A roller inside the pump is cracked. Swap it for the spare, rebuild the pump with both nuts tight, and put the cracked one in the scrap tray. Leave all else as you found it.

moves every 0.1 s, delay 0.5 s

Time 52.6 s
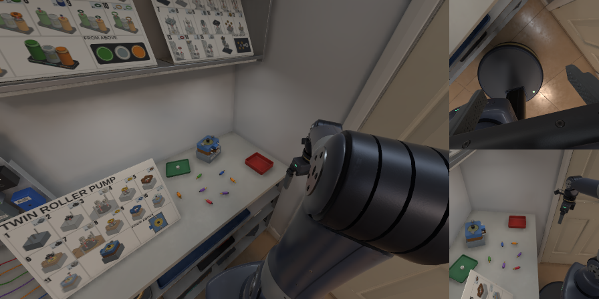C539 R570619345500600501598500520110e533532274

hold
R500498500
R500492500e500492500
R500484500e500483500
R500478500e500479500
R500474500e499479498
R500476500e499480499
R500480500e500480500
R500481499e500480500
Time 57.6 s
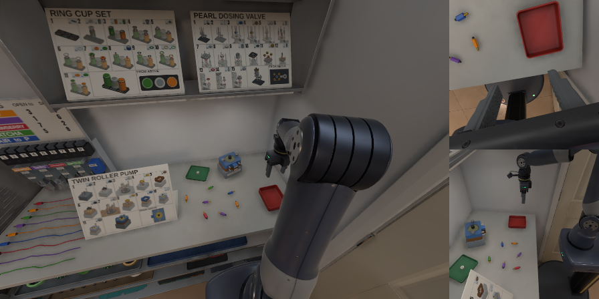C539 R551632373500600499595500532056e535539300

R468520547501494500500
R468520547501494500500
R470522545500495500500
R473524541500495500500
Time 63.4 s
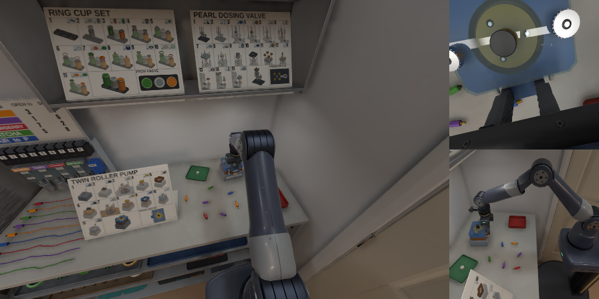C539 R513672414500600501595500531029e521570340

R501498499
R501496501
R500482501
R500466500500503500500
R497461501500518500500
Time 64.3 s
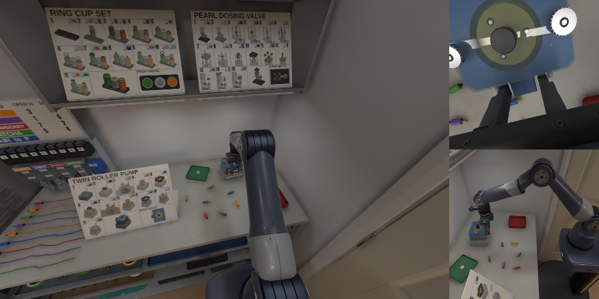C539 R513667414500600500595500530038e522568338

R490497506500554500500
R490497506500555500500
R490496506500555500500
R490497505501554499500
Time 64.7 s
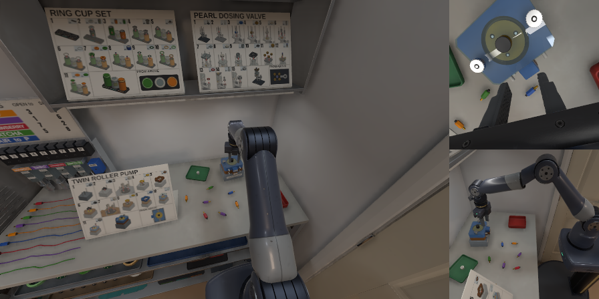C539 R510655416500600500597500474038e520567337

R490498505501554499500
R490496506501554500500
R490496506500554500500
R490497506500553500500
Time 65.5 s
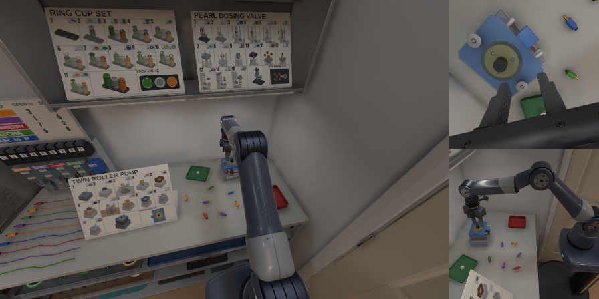C539 R501652422500600500466500406038e516573341

hold
hold
R500499499
R500500499500500500491
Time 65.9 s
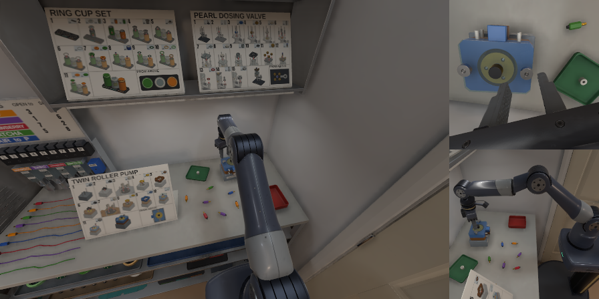C539 R497653424500600500414500449038e514577343

R500504499
R500509499
R500515499
R500519499
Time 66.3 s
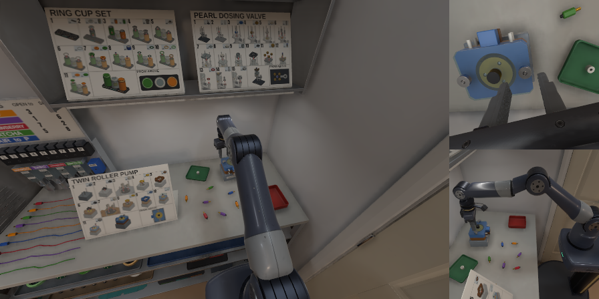C539 R497654425500600500410500457038e514577343

R500520499
R501519499
R501511499
hold
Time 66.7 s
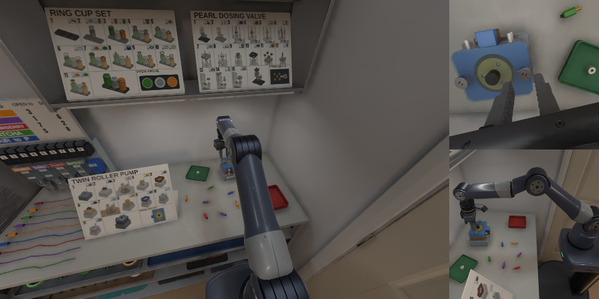C539 R496657425500600500410500457029e513578344

hold
R501499499500500500483
hold
hold
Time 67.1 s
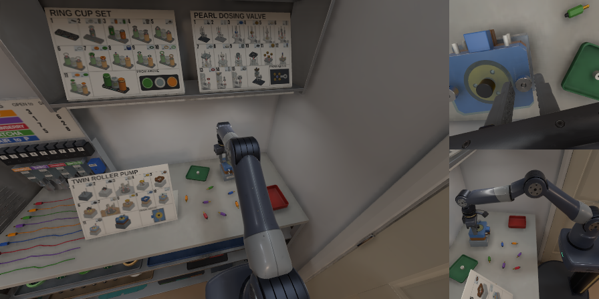C539 R496665425500600500410500457029e513581345

hold
R500499499500496500500
R500499499500475500500
R500499499500453500490
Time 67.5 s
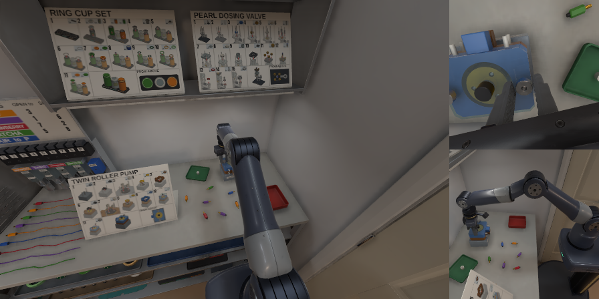C539 R496666425500600500410500457020e513581345

R500499499500443501500
R500499499500442501500
R500499499500442501500
R500499499499442501500
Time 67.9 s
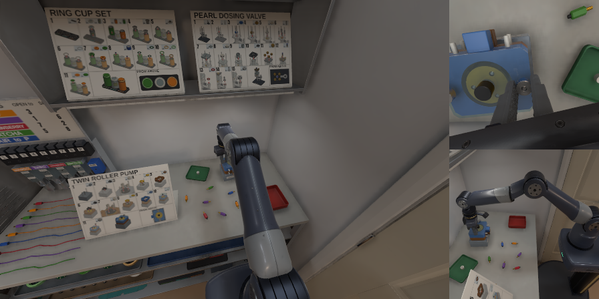C539 R496666425500600500418500443019e513581345

R500499499499442501500
R500499499499442501500
R500499499499441501500
R500499499499441500500
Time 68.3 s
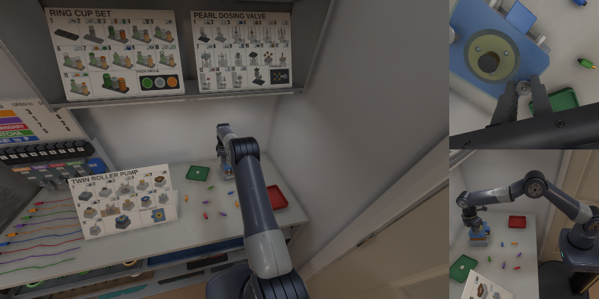C539 R496666425501600501491501400019e513580345

R500499499499442500500
R500499499499441500500
R500499499499441500500
R500499498499442500500
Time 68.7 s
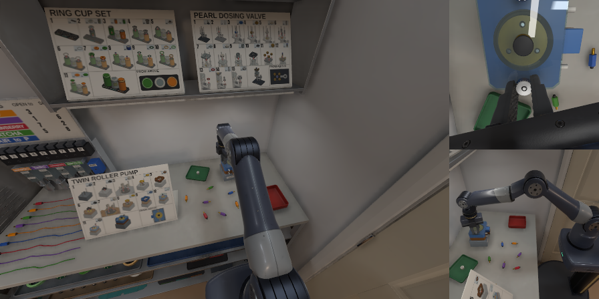C539 R496666425500600501572500431019e513581345

R500499499500442500500
R501499499500442501500
R501499499499442501500
R501499499499442500500
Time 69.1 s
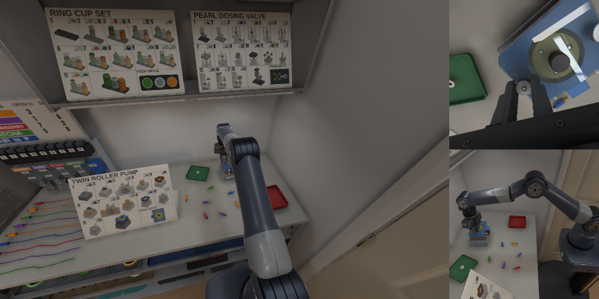C539 R496666425500600500599500513019e513581345

R501499499500442500500
R501499499500442501500
R501499499499442501500
R501499499499442500500
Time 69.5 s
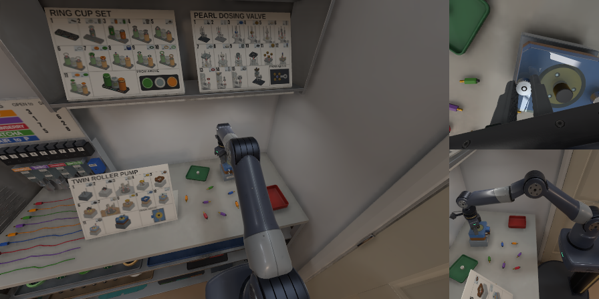C539 R496665425500600500552500585019e513581345

R501499499499441500500
R501499499499441500500
R501499499499441500500
R501499499500446500500
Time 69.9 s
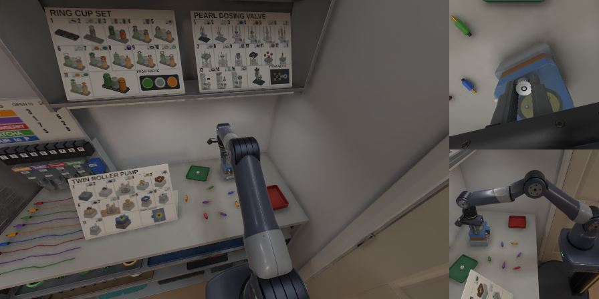C539 R496665425500600500467500594019e513581345

R501499499500466500500
R500499499500488500500
hold
hold
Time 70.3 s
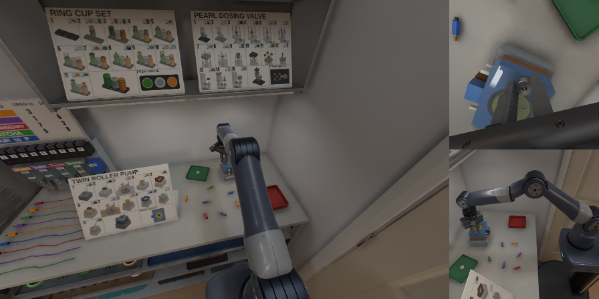C539 R496665425500600500406500534019e513581345

R501499499500525500510
R501499499500550500508
R501499499500558500500
R500499499500558500500
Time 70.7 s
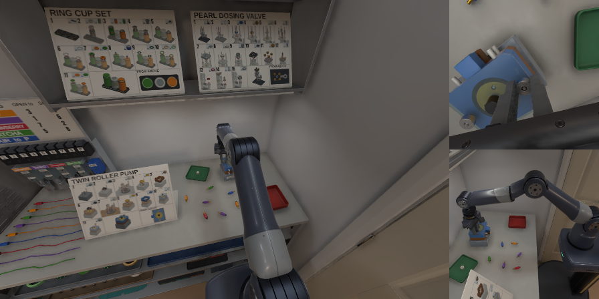C539 R496665425500600500400500503019e513580345

R500499499500558499500
R501499499501558499500
R501499499501558500500
R501499499500559500500
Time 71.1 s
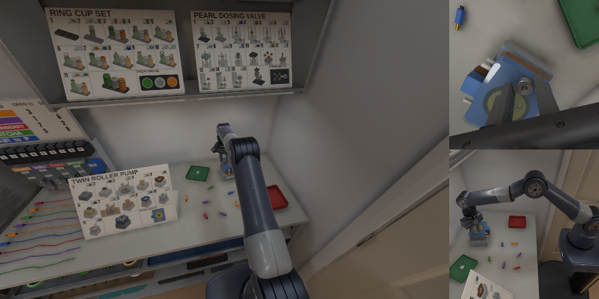C539 R496665425500600500419500559027e513581345

R500500499500559500500
R500500500500559499500
R501499499500558499500
R501499499501558500500
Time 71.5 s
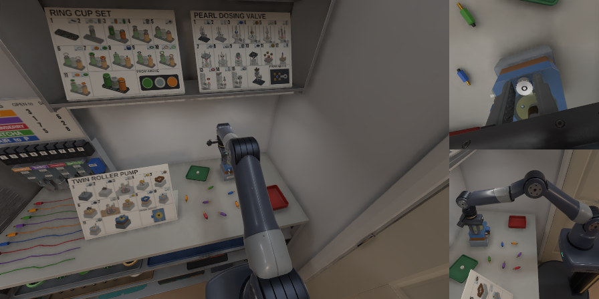C539 R496665425500600500495500600027e513580345

R501499499501558500500
R500499499500558500500
R500499499500559500500
R501499499501558500500
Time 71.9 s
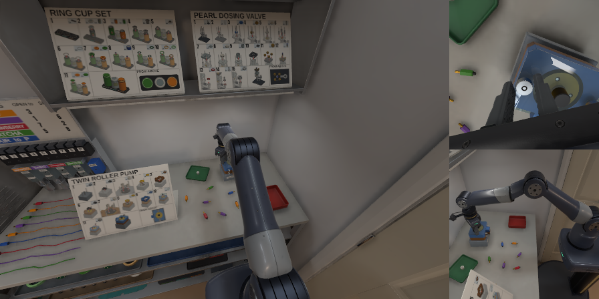C539 R496665425500600500575500567027e513581345

R501499499501558499500
R501499499500559500500
R500499499500559500500
R501499499500559500500
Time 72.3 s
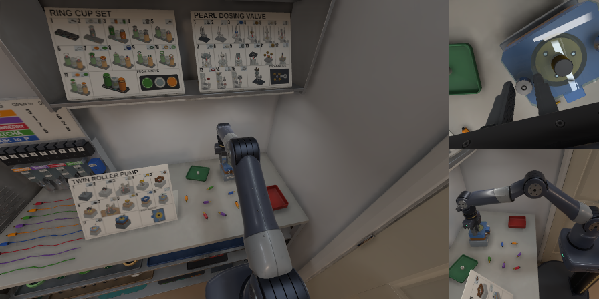C539 R496665425500600500599500484027e513581345

R500499499501558500500
R501499500501559499500
R500499499500559499500
R500500499500558500500
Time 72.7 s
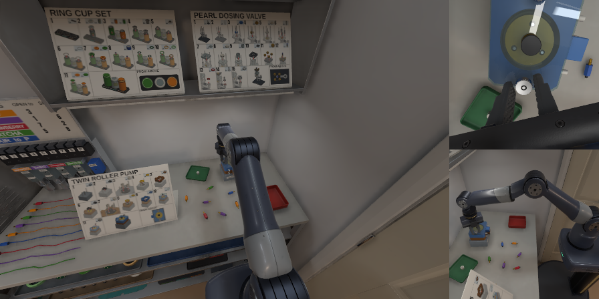C539 R496665425500600500549500413027e513581345

R501499499501558500500
R501499499501554500500
R501499499500533500500
hold
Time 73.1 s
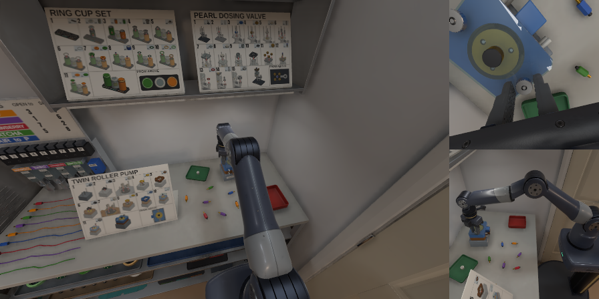C539 R496665425500600500463500407027e513581345

R500499500500502500500
R500499499
hold
hold
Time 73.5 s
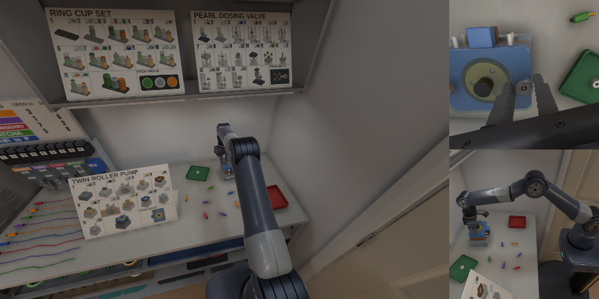C539 R496665425500600500410500456027e513581345

R501499500500475500485
R501499500500450500500
R500499499500441500500
R500499499500442501500
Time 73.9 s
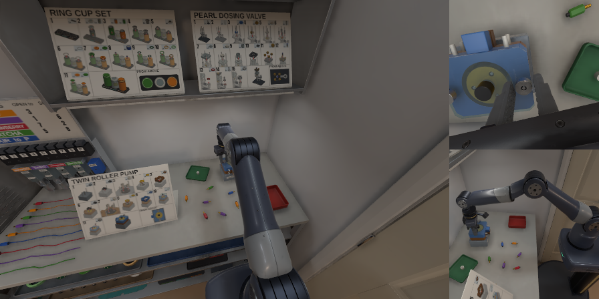C539 R496665425500600500410500457027e513581345

R501499499500441501500
R501499499500441501500
R501499499499442500490
R501499499499442500500
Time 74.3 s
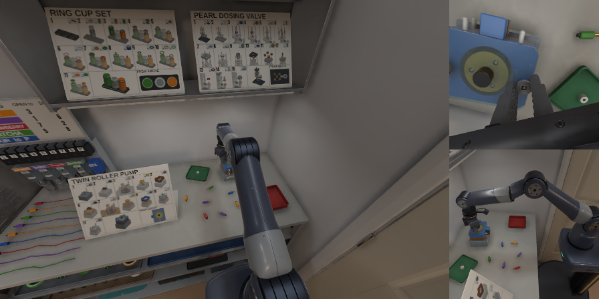C539 R496665425500600500449500414020e513581345

R500499499499442500500
R500499499499442500500
R500499499499441501500
R501499499499441500500
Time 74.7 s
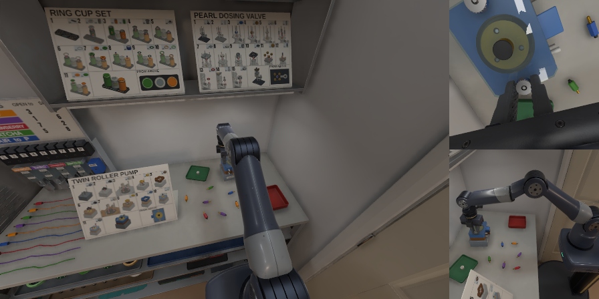C539 R496665425500600500535500406020e513580345

R501499499499442500500
R500499499499442500500
R500499499500441500500
R500499499500442501500
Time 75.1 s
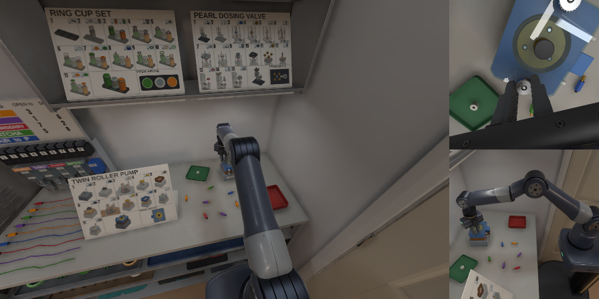C539 R496665425500600500595500469019e513580345

R500499499500442501500
R500499499499442501500
R500499499499442501500
R500499499499442501500
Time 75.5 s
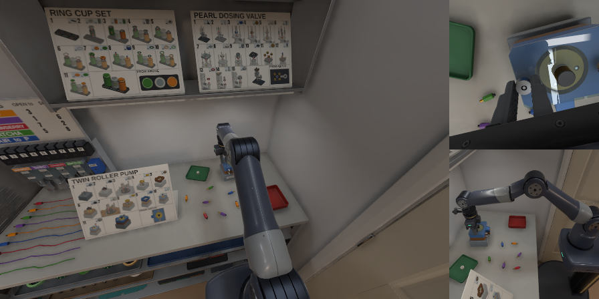C539 R496665425500600500584500555019e513581345

R500499499499441501500
R500499499499442501500
R500499499499442501500
R500499499500441501500
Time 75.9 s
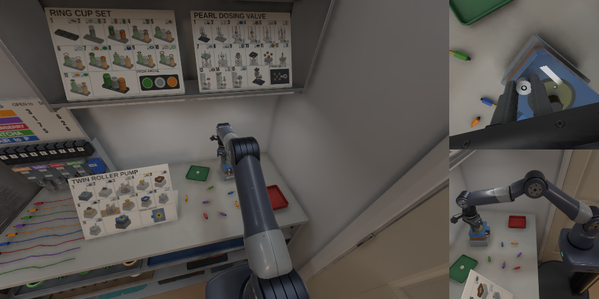C539 R496665425500600500511500599019e513581345

R500499499500441500500
R500499499500446500500
R500499499500466500500
R500499499500488500500
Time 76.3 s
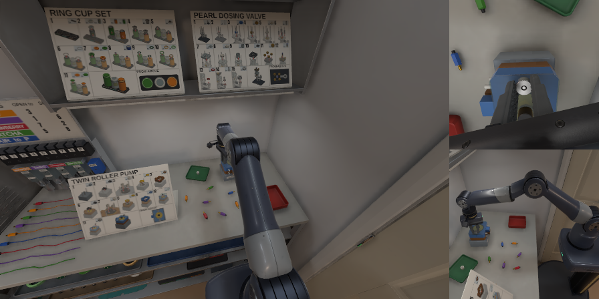C539 R496665425500600500429500571019e513581345

hold
hold
R500499499500525500510
R500499499500550500507
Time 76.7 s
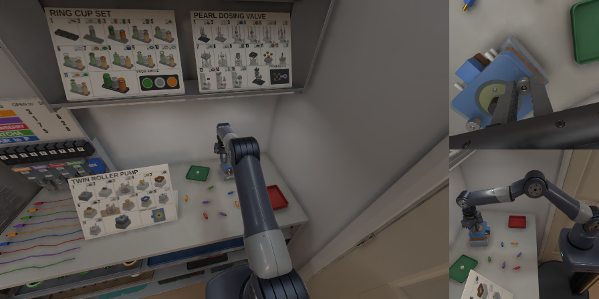C539 R496665425500600500400500505019e513580345

R501500499500559500500
R502500499500559500500
R501499499500558500500
R500499499500558499500
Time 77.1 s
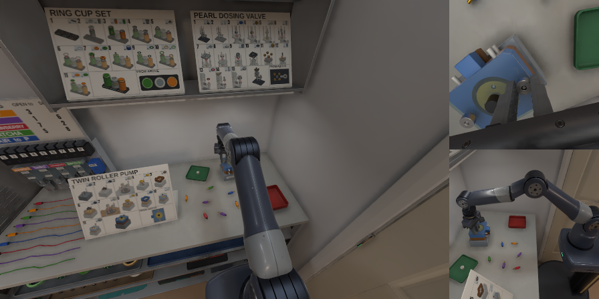C539 R496665425500600500402500518025e513580345

R501499499500558499500
R501499499501558500500
R501499499501559500500
R500499499500558500500
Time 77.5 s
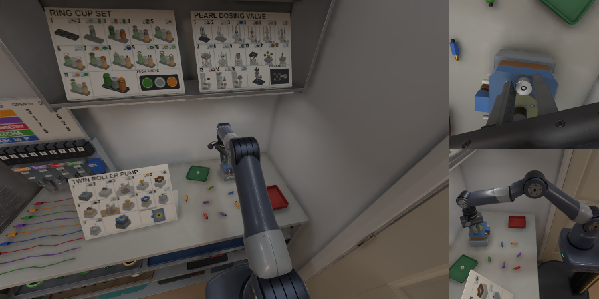C539 R496665425500600500453500588026e513581345

R500500499500558500500
R501499499500558499500
R501499499500558499500
R501499499500558500500
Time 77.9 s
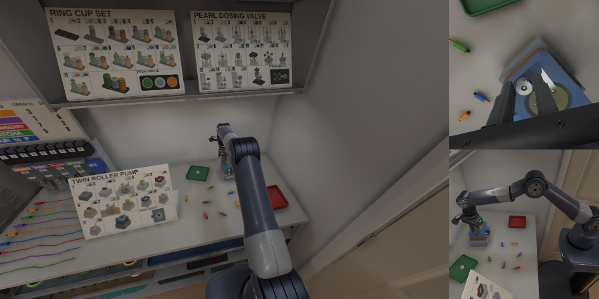C539 R496665425500600500539500592026e513580345

R501499499501557500500
R501499499501559500500
R500499499500558500500
R500499499500558500500
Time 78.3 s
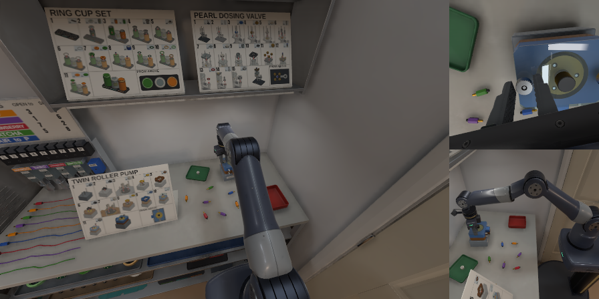C539 R496665425500600500596500527026e513581345

R500499499501558499500
R501499499501558499500
R501499499500559500500
R501499500500558500500
